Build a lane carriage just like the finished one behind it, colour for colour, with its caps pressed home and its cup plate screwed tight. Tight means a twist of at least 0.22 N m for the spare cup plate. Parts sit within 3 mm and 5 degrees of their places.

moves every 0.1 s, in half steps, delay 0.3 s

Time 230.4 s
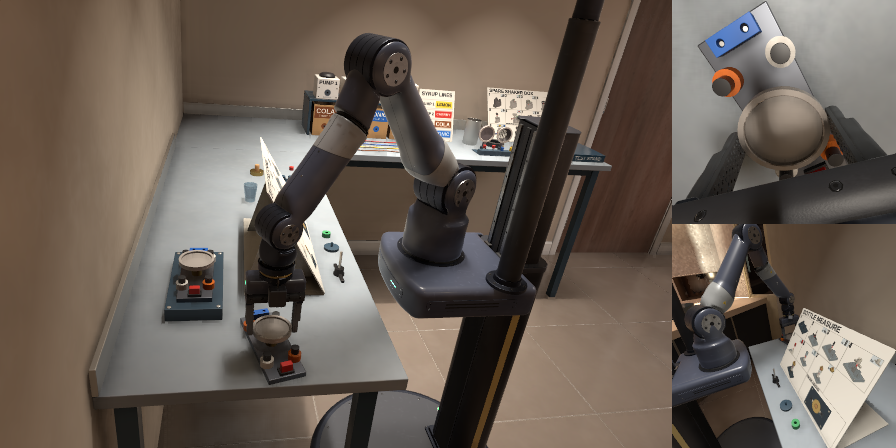C525 R485659453500600500598500521078e522529480

R501508504500516500500
R501508504500516500500
R501508504500516500500
R501510504500516500500
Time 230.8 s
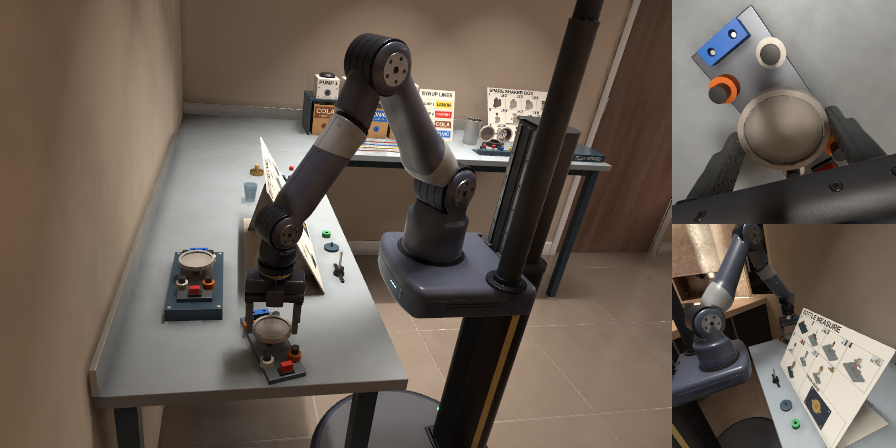C525 R485659453500600500600500509078e522529480

R501508504500516500500
R501508504500516500500
R501510504500516500500
R501508504500516500500
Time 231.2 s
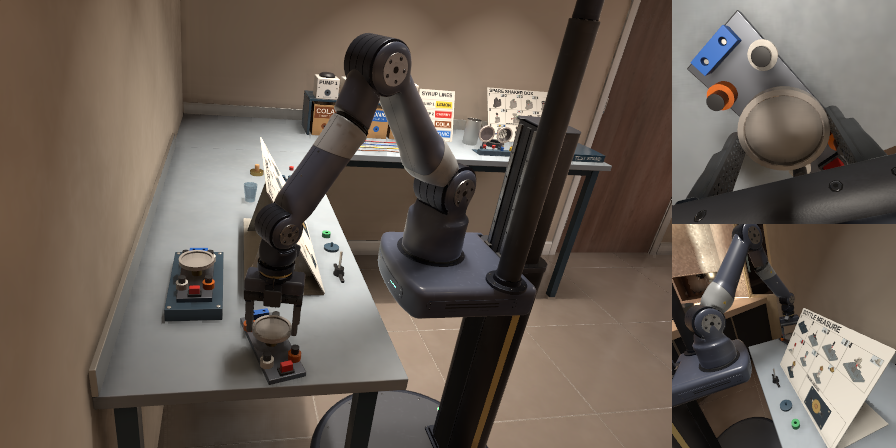C525 R485659453500600500600500497078e522529480

R501508504500516500500
R501510504500516500500
R501508504500518500500
R501508504500516500500
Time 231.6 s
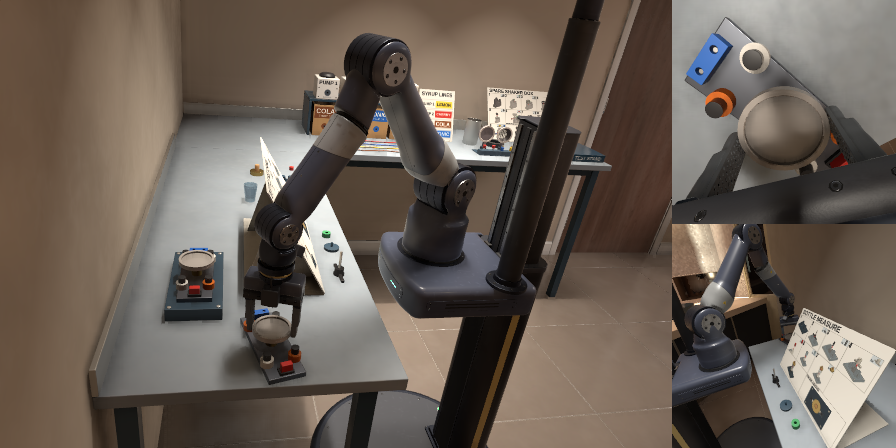C525 R485659453500600500599500485078e522529480

R501510504500516500500
R501508504500516500500
R501508504500516500500
R501510504500516500500
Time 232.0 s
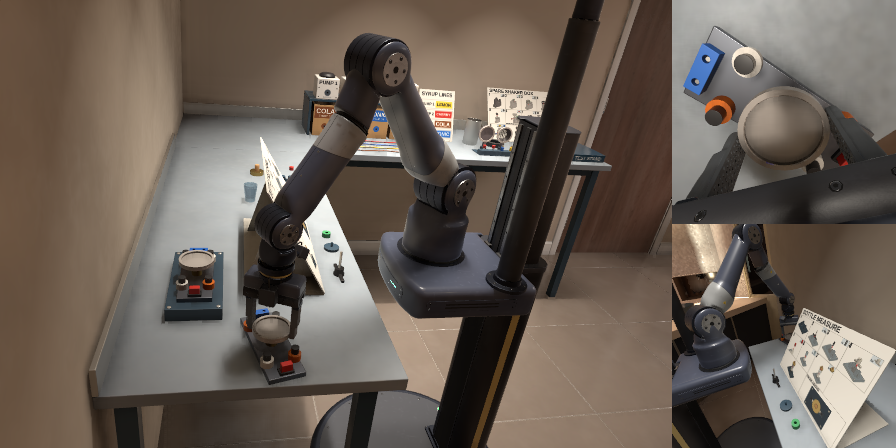C525 R485659453500600500596500473078e522529480

R501508504500516500500
R501508504500518500500
R501510504500518500500
R501500502500500500500
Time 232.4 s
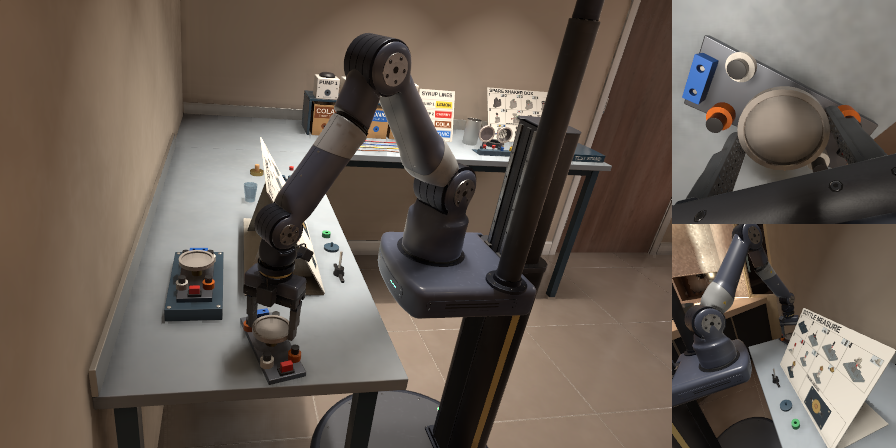C525 R485659453500600500593500464078e522529480

hold
hold
hold
hold
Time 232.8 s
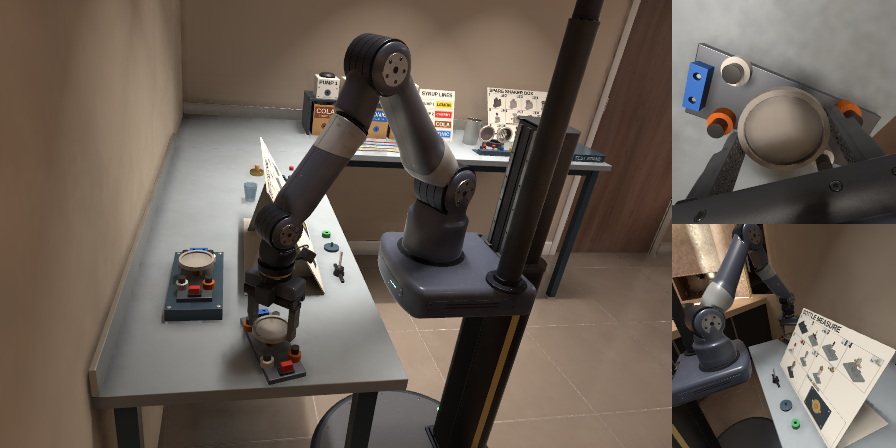C525 R485659453500600500590500456078e522529480

hold
R501502502
R501504502
R501506502
R501508502500500500500
hold
R501508502500502500500
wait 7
R501508502500504500500
hold
hold
hold
hold
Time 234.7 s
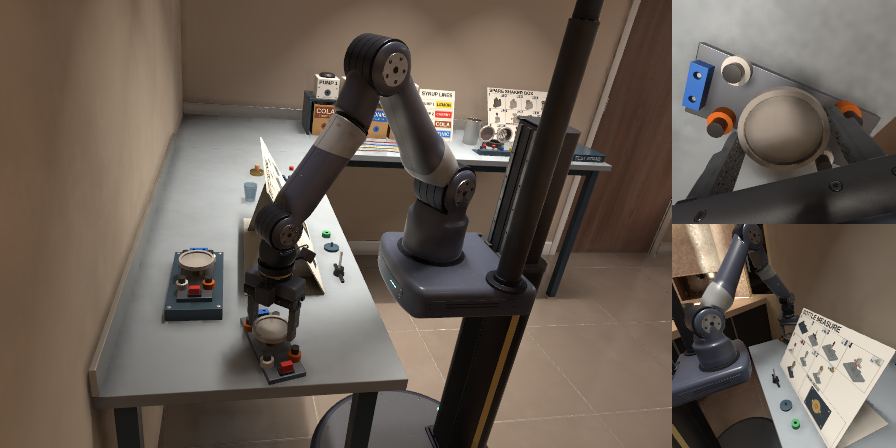C525 R485659453500600500590500456078e522529480

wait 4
R501506502
R501502502
R501500502
R501498502500502500514
R501498502500502500510
hold
hold
R501498502
R501492502
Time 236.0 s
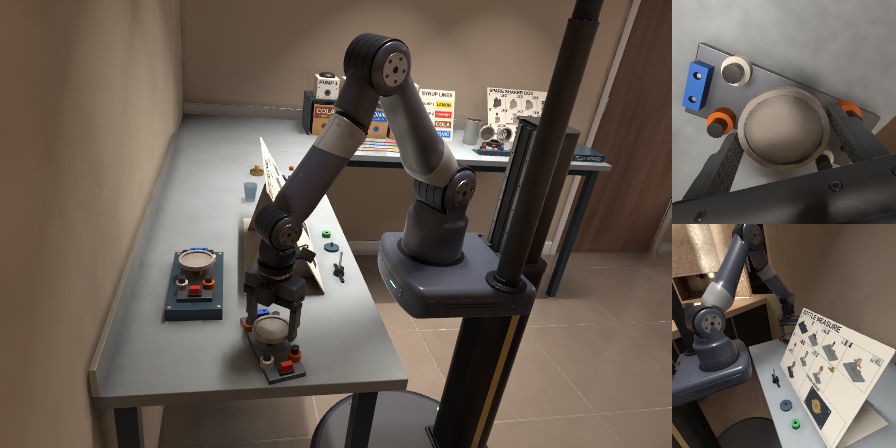C525 R485659453500600500590500456087e522529480

R501484502
R501474502
R501470502
R501474502
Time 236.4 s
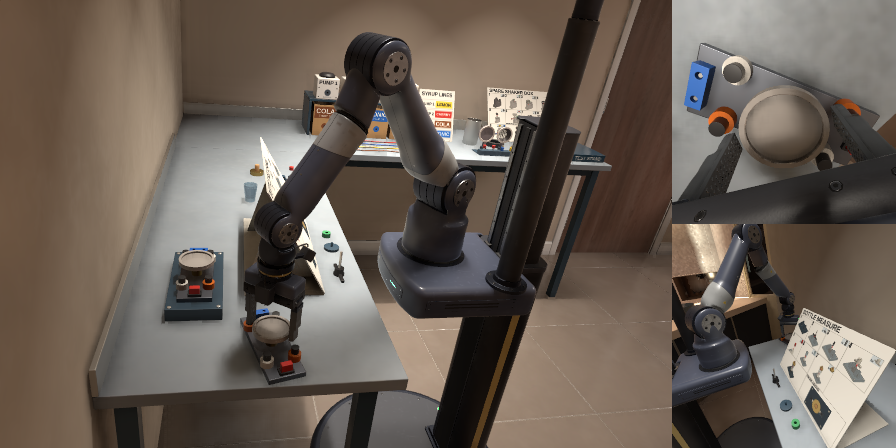C525 R485658453500600500589500455088e523529480

R501480502
hold
R501496502
R501498502
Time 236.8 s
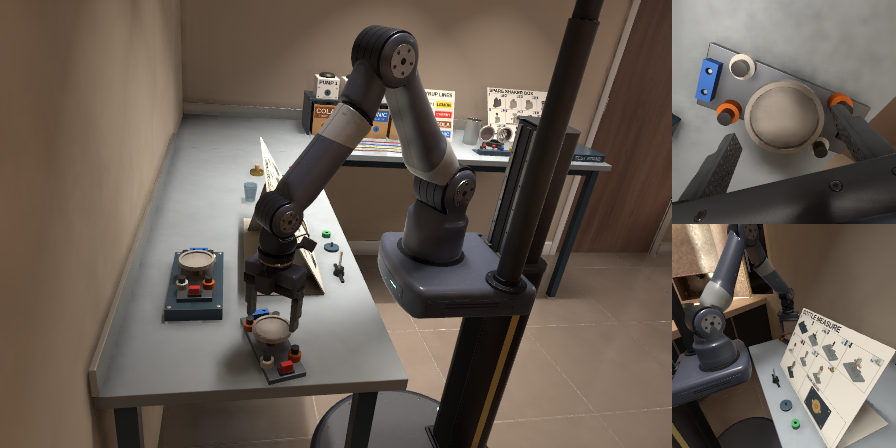C525 R485652453500600500589500455088e525526482

hold
R503498501500498500497
R504500500500494500497
R506500498500490500494
R509500495500482500500
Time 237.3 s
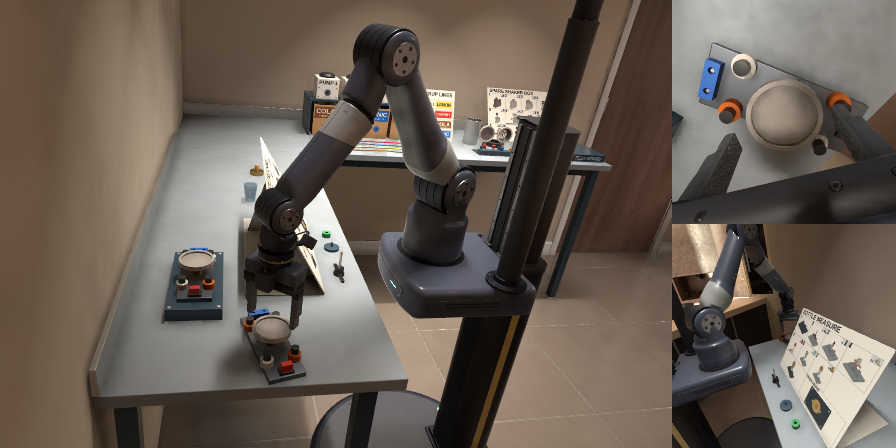C525 R485651453500600500589500455088e526525483

R512500493498474501493
R516500492498468501500
R516498492500466500492
R515498490500466500500
